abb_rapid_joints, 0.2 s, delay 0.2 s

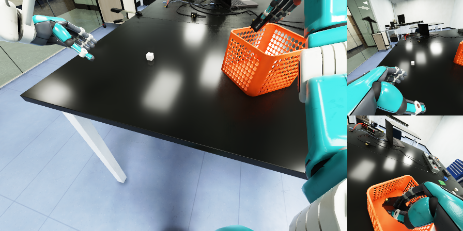R joints 86 56 -20 56 29 -94 52, 406 -454 195, 39 19 -90, 32 -94 -6, 15, tips 10 13 82, 12 38 83, 3 38 84, -9 31 81, -18 33 72. L joints 93 23 -63 74 86 -61 52, 449 -29 184, -15 -67 -73, -98 21 0, 53, tips 10 1 82, 14 -62 83, 3 -62 83, -8 -62 80, -19 -63 71. Torso joints 356. Camera 111 -38 329, 58 -30 -76, -46 -89 0
T_ROB_R: MoveAbsJ [86.2,55.5,-19.8,56.2,28.9,-93.5,52.0], vmax, fine, tool0;
T_ROB_R: g_MoveTo 15.3;
T_ROB_R: Set_thumb [9.8,13.1,81.9];
T_ROB_R: Set_index [12.0,38.3,82.6];
T_ROB_R: Set_middle [2.6,38.2,83.6];
T_ROB_R: Set_ring [-8.6,31.5,80.6];
T_ROB_R: Set_little [-18.0,32.8,72.3];
T_ROB_L: MoveAbsJ [93.2,22.9,-63.2,74.5,85.8,-60.5,51.7], vmax, fine, tool0;
T_ROB_L: g_MoveTo 52.8;
T_ROB_L: Set_thumb [9.9,0.6,82.4];
T_ROB_L: Set_index [14.2,-62.3,82.9];
T_ROB_L: Set_middle [2.9,-61.8,82.8];
T_ROB_L: Set_ring [-7.8,-62.3,79.9];
T_ROB_L: Set_little [-18.7,-62.7,70.7];
Set_torso [356.1];

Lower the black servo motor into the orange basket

T_ROB_R: MoveAbsJ [106.6,48.1,-29.0,22.3,13.4,-77.3,47.2], vmax, fine, tool0;
T_ROB_R: g_MoveTo 0.7;
T_ROB_R: Set_thumb [10.4,32.0,76.3];
T_ROB_R: Set_index [13.5,28.0,78.7];
T_ROB_R: Set_middle [2.8,30.5,80.3];
T_ROB_R: Set_ring [-8.5,32.0,80.4];
T_ROB_R: Set_little [-17.9,32.8,72.4];
T_ROB_L: MoveAbsJ [93.2,23.0,-63.2,74.6,85.8,-60.6,51.7], vmax, fine, tool0;
T_ROB_L: g_MoveTo 53.3;
T_ROB_L: Set_thumb [10.0,0.6,82.4];
T_ROB_L: Set_index [14.2,-62.4,82.9];
T_ROB_L: Set_middle [2.9,-61.9,82.8];
T_ROB_L: Set_little [-19.1,-62.8,70.6];
